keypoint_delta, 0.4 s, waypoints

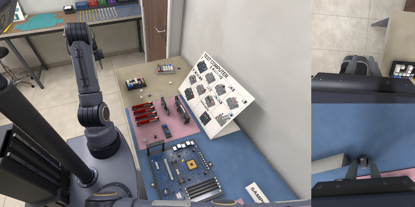R 424 757 64, -18 98 -3, 18 0 -98, 28. L -405 637 916, 0 100 0, 95 0 30, 29. Base. Camera 770, -2 74 67, 100 2 0

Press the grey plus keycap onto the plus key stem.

R500499500502499489497499513 L500501501500499499500499499 B500499500
